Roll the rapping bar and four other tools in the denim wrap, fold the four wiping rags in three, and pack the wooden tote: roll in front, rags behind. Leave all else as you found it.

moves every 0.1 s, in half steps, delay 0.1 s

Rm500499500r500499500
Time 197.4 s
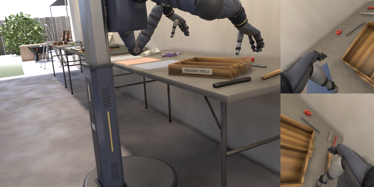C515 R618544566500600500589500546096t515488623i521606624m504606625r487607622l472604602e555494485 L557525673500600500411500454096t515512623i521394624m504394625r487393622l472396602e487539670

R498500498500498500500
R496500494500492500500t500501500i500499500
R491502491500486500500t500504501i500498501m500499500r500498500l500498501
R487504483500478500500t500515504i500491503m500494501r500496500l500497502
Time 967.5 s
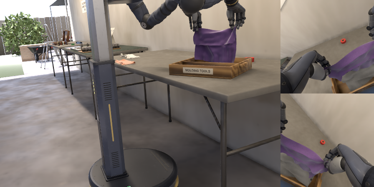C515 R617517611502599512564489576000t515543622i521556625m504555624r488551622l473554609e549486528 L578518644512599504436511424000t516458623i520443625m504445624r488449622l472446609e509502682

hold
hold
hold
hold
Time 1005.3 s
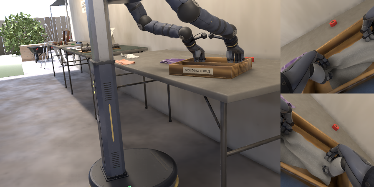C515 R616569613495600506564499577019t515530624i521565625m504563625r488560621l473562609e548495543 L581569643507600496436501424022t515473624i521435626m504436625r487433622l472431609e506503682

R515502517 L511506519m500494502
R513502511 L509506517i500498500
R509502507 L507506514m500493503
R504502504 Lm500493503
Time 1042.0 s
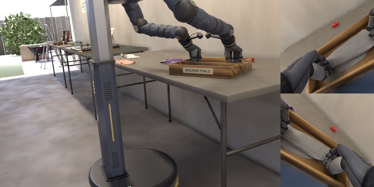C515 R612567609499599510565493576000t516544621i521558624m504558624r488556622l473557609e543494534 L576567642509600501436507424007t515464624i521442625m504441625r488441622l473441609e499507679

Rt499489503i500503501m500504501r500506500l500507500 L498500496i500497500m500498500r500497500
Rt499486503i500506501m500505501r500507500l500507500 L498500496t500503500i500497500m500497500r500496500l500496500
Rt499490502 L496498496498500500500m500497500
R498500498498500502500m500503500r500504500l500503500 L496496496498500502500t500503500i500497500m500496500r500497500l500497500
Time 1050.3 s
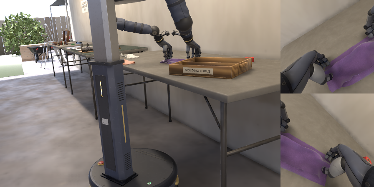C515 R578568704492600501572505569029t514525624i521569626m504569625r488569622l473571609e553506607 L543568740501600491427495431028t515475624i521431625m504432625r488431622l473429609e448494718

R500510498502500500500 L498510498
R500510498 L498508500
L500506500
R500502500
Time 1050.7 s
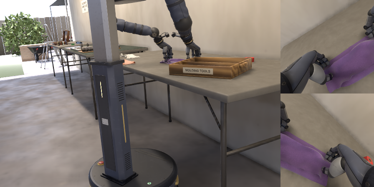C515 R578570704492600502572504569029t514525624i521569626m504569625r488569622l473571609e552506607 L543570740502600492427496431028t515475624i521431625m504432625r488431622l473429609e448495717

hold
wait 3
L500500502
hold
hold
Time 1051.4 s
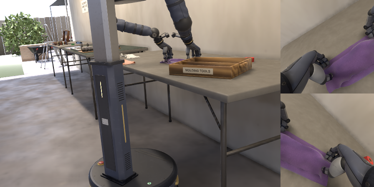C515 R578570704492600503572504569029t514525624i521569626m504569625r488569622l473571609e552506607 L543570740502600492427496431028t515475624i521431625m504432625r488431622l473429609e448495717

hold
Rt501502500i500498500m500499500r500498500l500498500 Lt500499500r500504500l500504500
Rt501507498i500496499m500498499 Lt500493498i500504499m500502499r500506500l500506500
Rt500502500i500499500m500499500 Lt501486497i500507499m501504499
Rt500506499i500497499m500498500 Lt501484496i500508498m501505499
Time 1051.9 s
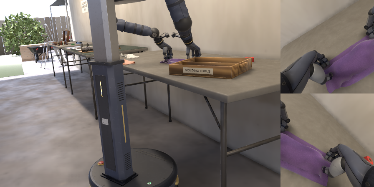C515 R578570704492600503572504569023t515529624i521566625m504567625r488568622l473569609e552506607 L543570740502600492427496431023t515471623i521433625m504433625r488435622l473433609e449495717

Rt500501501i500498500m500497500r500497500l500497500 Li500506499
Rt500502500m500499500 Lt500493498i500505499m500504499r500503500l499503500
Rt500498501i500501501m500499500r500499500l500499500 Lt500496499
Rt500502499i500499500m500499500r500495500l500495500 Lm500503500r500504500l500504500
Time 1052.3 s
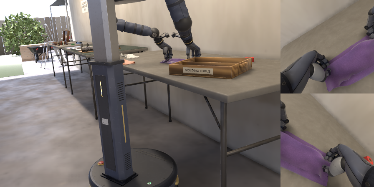C515 R578570704492600503572504569019t515531624i521564625m504565625r488565622l473567609e552506607 L543570740502600492427496431003t516457620i521441623m504438624r488438622l472436609e449495717

Rt501508498i500496499m500497499 Lt500500501
Rt501512497i500494498m500496499r500495500l500495500 Lt500503502i500500501r500502500l500502500
Rt501512496i500494498 Lt500500501i500502500m500501500r500502500l500502500
Rt501510497i500495499m500497500 Lt500497499i500503500m500502500r500502500l500502500
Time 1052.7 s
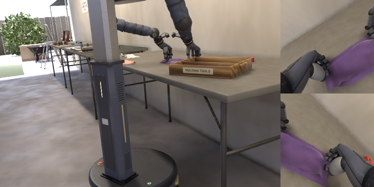C515 R578570704492600503572504569007t516539622i521560624m504562624r488560622l473562609e552506607 L543570740502600492427496431003t516458621i521442624m504440624r488441622l473439609e449495717

Ri500496499m500497499r500499500l500499500 Lt500493498i500505499m500503500r500502500l500502500
Rt500505498i500496499r500498500l500499500 Lt500493498m500503500r500502500l500502500
Rt500505498m500497499l500498500 Li500505498m500503499r500502500l500502500
Ri500495499r500498500 Lt501493497i499506498m500503499r500502500l500502500
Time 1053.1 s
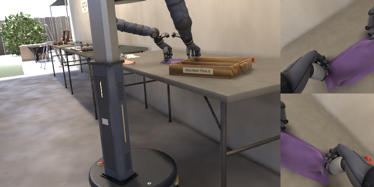C515 R578570704492600503572504569000t516544621i521559624m504559624r488558622l473561609e552506607 L543570740502600492427496431000t516457621i521442624m504442624r488444622l473442609e449495717

Lt501492497i499507498r500502500l500502500
Rt500506498l500499500
Ri499494498r500499500l500499500
Rm500498500 Lm500502500r500501500l500501500
Rt501507498l500499500
Rr500499500 Lt501491497i500508498
Rl500499500 Lm500502499
Rt501508497i500493498m501498499r500499500l500499500 Li500508497r500501500l500501500
Rr500499500l500499500 Lt501490496i499509497m500503499
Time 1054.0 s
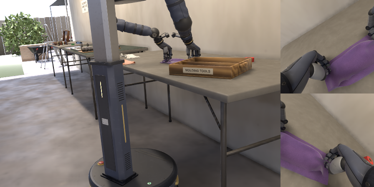C515 R578570704492600503572504569000t516544621i521558625m504558624r488555622l473557609e552506607 L543570740502600492427496431000t516457622i521443625m504445624r488447622l473445609e449495717

Rm500497499 Lr500501500l500501500
Rl500499500
R500498500 L500498500r500501500l500501500
R500494500500500498500i500492498r500499500 L500492500
R500488500502500498500 L500486500502498498500t501489496
R500478500502500498500 L500478498
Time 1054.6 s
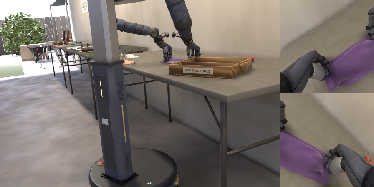C515 R578569704493600503572503569000t516544622i521558625m504557624r488554622l473556609e552506607 L543569740502600492428496431000t516457622i520443625m504446624r488448622l473446609e448495717

R500470498502500498500t501509497m500497499l500499500 L500470496504500498500
R498460496504500496500e509500483 L500458496504500496500m500503499
R496454494504500496500i499492497r500499500 L496452494504500496500
R494446494504500496500t501510496m501497499 L493446492506500496500
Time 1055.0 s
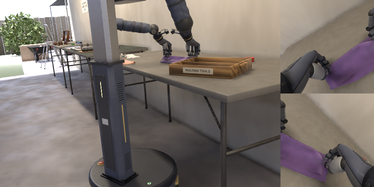C515 R578562704496600505572500569000t516544622i521558625m504557624r488554622l473555609e553507605 L543562740505600495428500431000t516457622i520443625m504446624r488448622l473447609e445495718

R490440495506500496500 L493442490506500496500
R489434493506500494500 L493438488504500496500e477488516
R491432491504500494500 L491434491504500496500e477484518
R494430494504500496500 L494430494504500496500e479484518
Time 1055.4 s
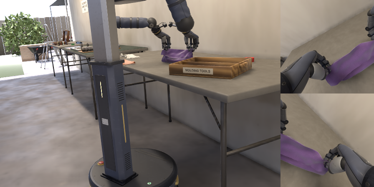C515 R576549702500600509572494569000t516544622i521558625m504557624r488553622l473555609e553507601 L542549738509600499428505431000t516457622i520443625m504446624r488448622l473447609e440493720

R496430496506500496500 L496428498506500496500
R498426498506500496500 L498424498506500496500
R500424498504500496500 L498422500504500496500
R502424498504500496500e519490509 L498422500504500496500
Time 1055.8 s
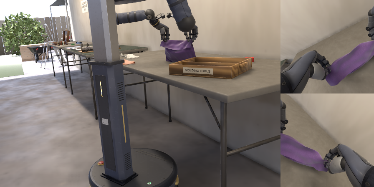C515 R576534702503599513572489568000t516544622i521558625m504557624r488553622l473555609e554507599 L541533737512599503428511431000t516457622i520443625m504446624r488448622l473447609e437490723

R502424498504500496500e521490511 L498424500504500496500
R502424496504498496500 L502426498504502496500
R504426498504498496500 L504428496504500496500
R508434497502498496500 L505434492504498496500e513484515
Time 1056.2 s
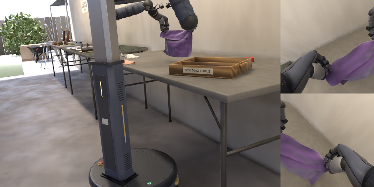C515 R576517701506599516571485568000t516544622i521558625m504557625r488553622l473555609e558505601 L541517738516599506429515432000t516457622i520442625m504446624r488448622l473447609e436487727

R510444499502496498500 L507444483502494498500
R518464497502490498500 L508464477502490500500
R524480496500484500500 L510480473500484500500
R528490494500480500500 L512492467500482500500r500501500
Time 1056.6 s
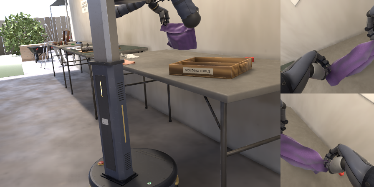C515 R579507701508598517567482572000t516544622i521558625m504557625r488553622l473555609e562503604 L543507734517598508433518428000t516457622i520442625m504446624r488448622l473447609e440485728

R528494496500480500500 L511496465500480500500
R530496496500480500500 L511498465500480500500
R528496496500480500500 L511498465500480500500
R526498496500480500500 L509500463500480500500
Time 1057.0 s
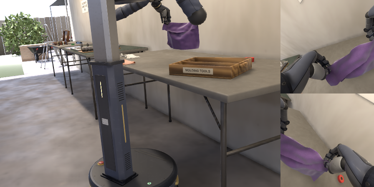C515 R585506700505598518556483581000t516544622i521558625m504557624r488553622l473555609e569499600 L545506727516598510444518419000t516457622i520443625m504446624r488449622l473447609e448489724

R526498496500480500500 L509498463500480500500i500510497
R526496496502480500500 L511496465500480502500
R526496496502480502500m500497499 L513496465500480502500l500501500
R526498496500478502500l500499500 L513498465500478500500t501489496e546504475
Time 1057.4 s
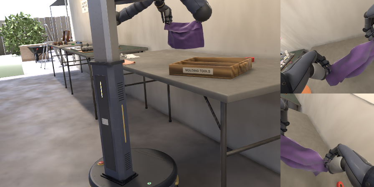C515 R590505699502598519543482588000t516544622i521558625m504557624r488553622l473555609e574496596 L547506719514598512457517411000t516457622i521443626m504446624r488449622l473447609e458492718

R528498496500480500500 L511498465500478500500i499510496
R528498496500480500500 L511498465500480500500
R528498496500480500500 L509498465500480500500t501488495
R526498496500480500500 L510498467500482500500e538520445
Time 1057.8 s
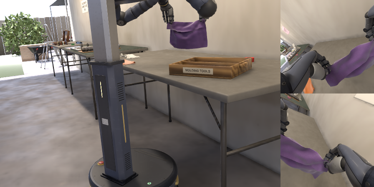C515 R596505699499598518529483594000t516544622i521558625m504556625r488553622l473554609e579491593 L550505712512598514471517406000t515457623i521443626m504445625r488449622l473447609e467493712

R522498496500482500500 L510496471500484502500e529540406
R516496497500488500500 L506498477500488502500e520536412
R510496495502492500500 L503500486502490500500e510516451
Le505506484
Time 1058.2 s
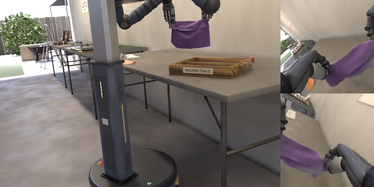C515 R600505698497598518518483597000t516544622i521558625m504556625r488553622l473554609e583488592 L552505706510598515482517403000t515457622i521443626m504445625r488449622l473448609e473499697

hold
hold
hold
hold
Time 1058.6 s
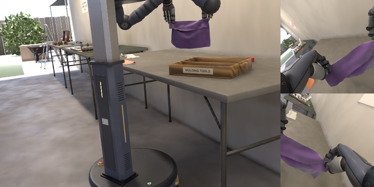C515 R601505698497598519517482597000t516544622i521558625m504556625r488553622l473554609e583488592 L552505707510598516483518403000t515456622i521443626m504445625r488449622l473448609e474500695

hold
hold
hold
hold
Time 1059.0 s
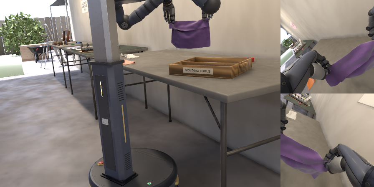C515 R601505698497598519517482597000t516544622i521558625m504556625r488553622l473554609e583488592 L552505706510598516483518403000t515456622i521443626m504445625r488449622l473448609e474500695

B500500493
R500500500 B500500480
R502500498 B500500464
L502498496 B500500450
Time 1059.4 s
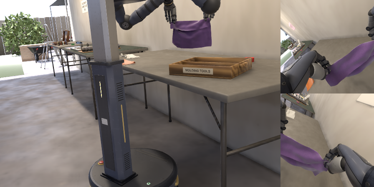C515 R603505693497598519521482596000t516544622i521558625m504556625r488553622l473554609e583488589 L555505704511598516480518404000t515456622i521443626m504445625r488449622l473448609e476500695

B500500439
R502500496 L502500496 B500500432
B500500427
R498498498 L500500498 B500500426
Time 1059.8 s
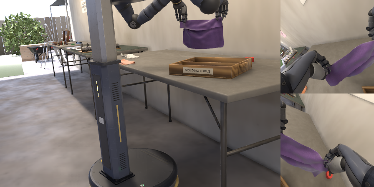C515 R616505667501598519538482591000t516544622i521558625m504556625r488553622l473554609e577488570 L570505686513598514462518409000t515456623i521443626m504445625r488449622l473448609e489500692

B500500428
B500500433
B500500441
B500500452
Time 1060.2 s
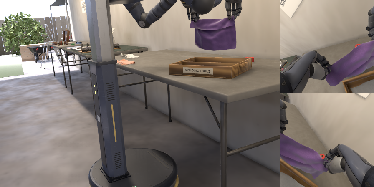C515 R623505635505598519556482581000t516544622i521558625m504556625r488553622l473554609e564488549 L582505664516598511444518419000t515456622i521443626m504446625r488449622l473448609e505500686

L498500504 B500500465
R500500504 B500500479
R500500506498500500500 L498500504
L498500504
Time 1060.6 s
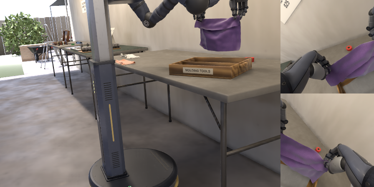C515 R624505621506598518563482575000t516544622i521558625m504556625r488553622l473554609e556488539 L586505653517598509437518424000t515456622i521443626m504446624r488449622l473448609e512500682

R498500504
hold
hold
hold
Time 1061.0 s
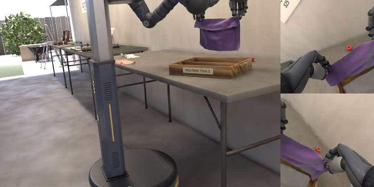C515 R624505622506598517563483576000t516544622i521558625m504556625r488553622l473554609e556488539 L585505654517598509437518424000t515456622i521443626m504446624r488449622l473448609e512500682

hold
hold
hold
hold
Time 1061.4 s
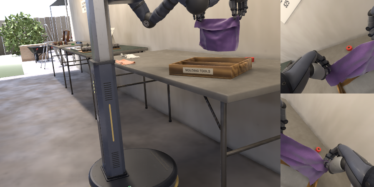C515 R624505622506598517563483576000t516544622i521558625m504556625r488553622l473554609e556488539 L585505654517598509437518424000t515456622i521443626m504446624r488449622l473448609e512500682

hold
hold
hold
hold
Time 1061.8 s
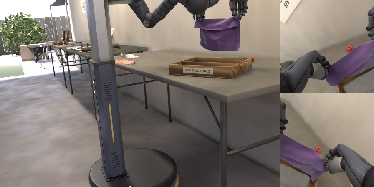C515 R624505622506598517563483576000t516544622i521558625m504556625r488553622l473554609e556488539 L585505654517598509437518424000t515456622i521443626m504446624r488449622l473448609e512500682

hold
hold
hold
hold
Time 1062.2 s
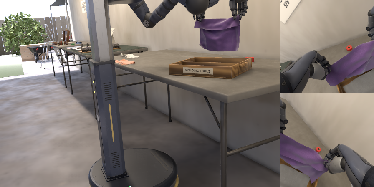C515 R624505622506598517563483576000t516544622i521558625m504556625r488553622l473554609e556488539 L585505654517598509437518424000t515456622i521443626m504446624r488449622l473448609e512500682

hold
hold
hold
hold
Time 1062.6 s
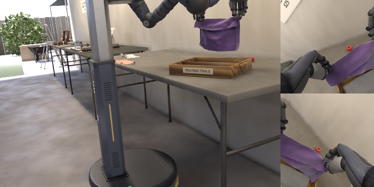C515 R624505622506598517563483576000t516544622i521558625m504556625r488553622l473554609e556488539 L585505654517598509437518424000t515456622i521443626m504446624r488449622l473448609e512500682

hold
R500506502 L500506502
R502514504 L502514502e499498512
R506526506 L502528504e495502516
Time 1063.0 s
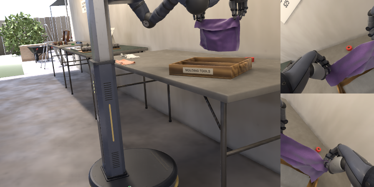C515 R624506622506598517563483576000t516544622i521558625m504556625r488553622l473554609e556488539 L585506654517598509437518424000t515456622i521443626m504446624r488449622l473448609e512500683

R509536507 L504538506
R509544509 L503546508
R507544510500502500500 L505546508500502500500
R507542510 L502546506
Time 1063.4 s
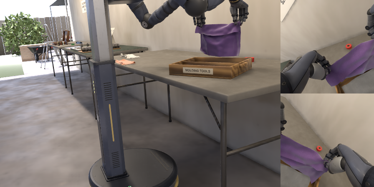C515 R626513624506598517563483576000t516544622i521558625m504556625r488553622l473554609e555490541 L586514656517598509437518424000t515456622i521443626m504446624r488449622l473448609e510501685

R505538508 L502546506
R504532506 L502540506e493500517
R504528504 L502536506e497498518
R504528506 L502530506
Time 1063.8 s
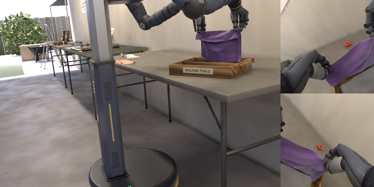C515 R627521626506598517564483575000t516544622i521558625m504556625r488553622l473554609e554492543 L587523657517598509437518425000t515456622i521443626m504446624r488449622l473448609e507502687

R502528506 L500530504
R500528502 L500528506
R498526496 L502528504
R493524492 L500526500
